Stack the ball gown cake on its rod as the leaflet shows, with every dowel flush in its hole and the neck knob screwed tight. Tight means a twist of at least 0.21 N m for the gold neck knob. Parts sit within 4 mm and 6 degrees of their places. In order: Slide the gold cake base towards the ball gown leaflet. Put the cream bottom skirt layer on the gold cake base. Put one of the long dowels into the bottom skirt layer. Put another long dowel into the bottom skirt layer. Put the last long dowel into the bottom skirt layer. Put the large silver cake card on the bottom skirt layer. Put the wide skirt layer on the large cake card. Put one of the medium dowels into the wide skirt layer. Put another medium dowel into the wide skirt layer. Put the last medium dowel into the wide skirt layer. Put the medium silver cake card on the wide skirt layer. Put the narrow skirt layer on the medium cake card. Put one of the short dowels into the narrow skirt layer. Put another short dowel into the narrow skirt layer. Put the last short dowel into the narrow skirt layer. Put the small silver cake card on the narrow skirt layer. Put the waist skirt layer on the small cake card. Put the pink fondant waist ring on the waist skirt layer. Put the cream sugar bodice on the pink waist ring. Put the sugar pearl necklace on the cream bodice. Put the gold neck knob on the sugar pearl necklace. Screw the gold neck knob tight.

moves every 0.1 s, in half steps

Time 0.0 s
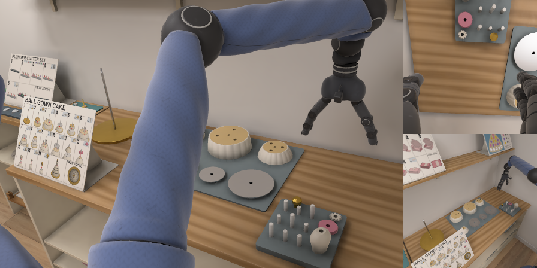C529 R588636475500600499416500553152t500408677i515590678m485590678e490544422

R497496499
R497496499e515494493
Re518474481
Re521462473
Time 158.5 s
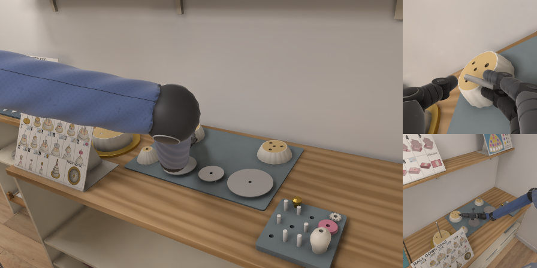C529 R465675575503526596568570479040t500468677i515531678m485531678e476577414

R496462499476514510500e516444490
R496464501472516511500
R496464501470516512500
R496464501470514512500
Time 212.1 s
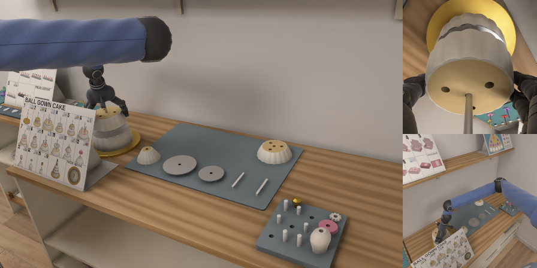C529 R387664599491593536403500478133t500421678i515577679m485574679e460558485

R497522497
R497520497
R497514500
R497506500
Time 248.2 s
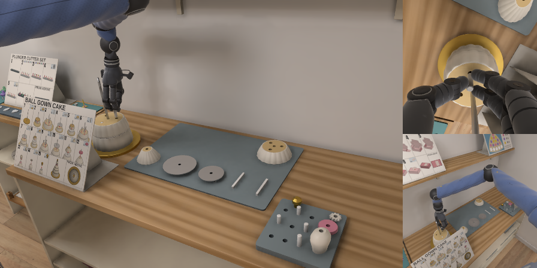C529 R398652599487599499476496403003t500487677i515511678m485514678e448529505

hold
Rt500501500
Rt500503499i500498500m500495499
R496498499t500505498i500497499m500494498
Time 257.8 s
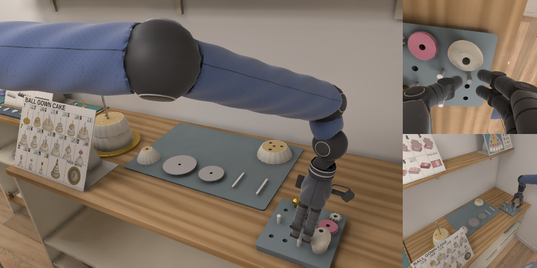C529 R551677426482598502452493413023t500477677i515522678m485522678e478539380

hold
hold
hold
hold
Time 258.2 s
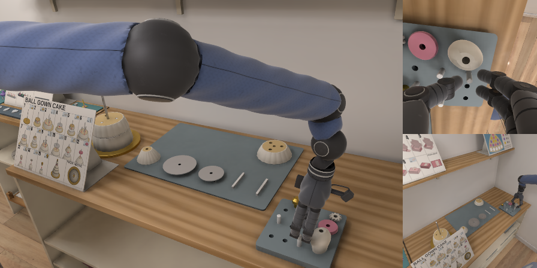C529 R551677426483598502452493413023t500477677i515522678m485522678e478539380

R497496500
hold
R496494501
hold
hold
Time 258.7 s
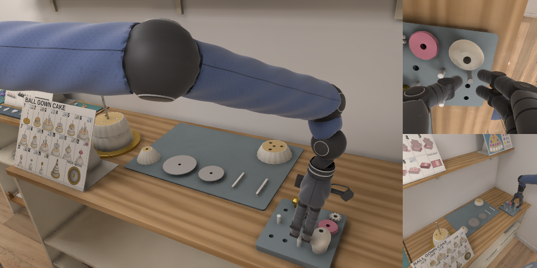C529 R551677426483598502452493413023t500477677i515522678m485522678e478539380

hold
R497500497500508500500
R496502496500516500500
R493504496500522500500
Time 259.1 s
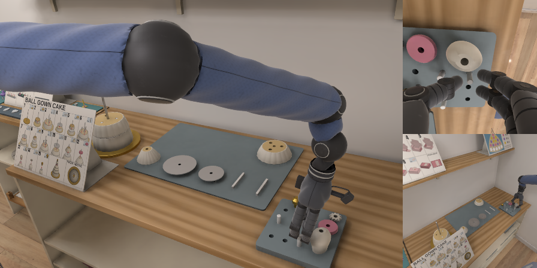C529 R551678426483598503447493415023t500477677i515522678m485522678e478540380

R493504496500524500500
R494506497500522500500
R494510497500518500500
R496516499
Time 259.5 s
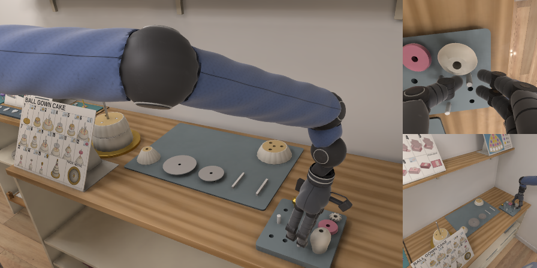C529 R551680425483598505434493425023t500477677i515522678m485522678e477541378

R497518500
R496512501
hold
hold
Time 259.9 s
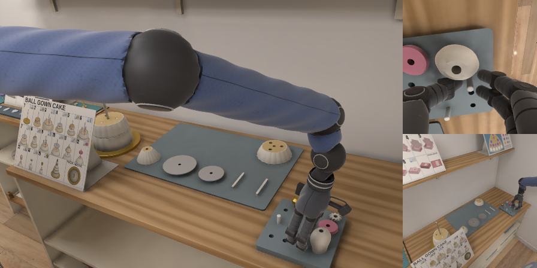C529 R551683426483598505434493426023t500477677i515522678m485522678e477542379

hold
hold
Rt500505500i500495500m500495500
Rt500506500i500494500m500494500
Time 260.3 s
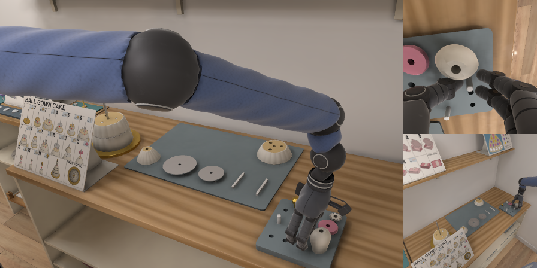C529 R551683425483598505434493426018t500479677i515519679m485519678e477542379

Rt500506500i500494500m500494500
Ri500498500m500498500
Rt500508497i500493498m500494498
Rt500503500i500497500m500497500
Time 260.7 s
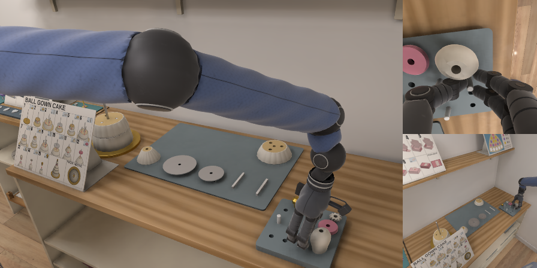C529 R551683425483598505434493426005t500486676i515513678m485514678e477542379

Rt500507497i500494498m500494498
Rt500511495i500492496m500490496
Ri500493497m500491496
Rt500508497
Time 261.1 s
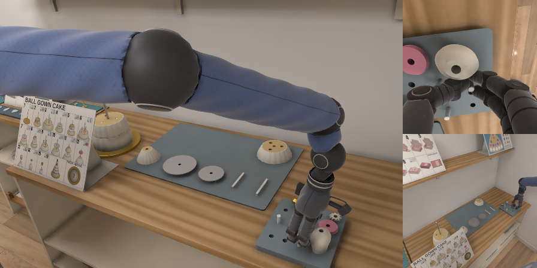C529 R551683425483598505434493426000t500489675i515506675m485514678e477542379

Rt500506498i500499500m500491497
Rt500505499i500501501
R496494499t500504499m500493498
R496490499t500503499i500502501m500494498
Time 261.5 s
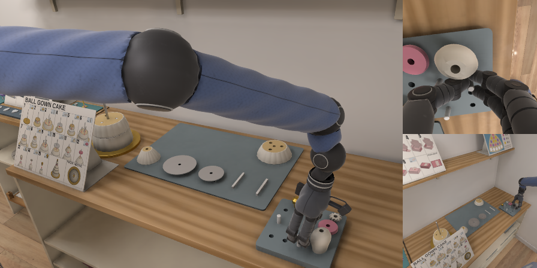C529 R550683425483598505434493426000t500488676i515506676m485514678e477542378

R496484499t500502499i500503501m500495498
R494480500t500500499i500504501m500496498
R493478501m500497499
R490476501t500501500i500503501
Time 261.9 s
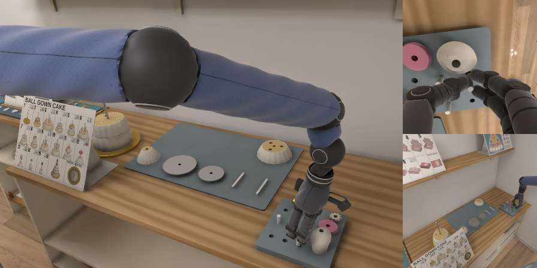C529 R550680426483598506434493426003t500487676i515510677m485514678e477541377

R487474501t500504499i500499500m500495498
R489472503t500507498i500497499m500493498
R491474503t500507497m500492497
R493484501t500505498m500493498
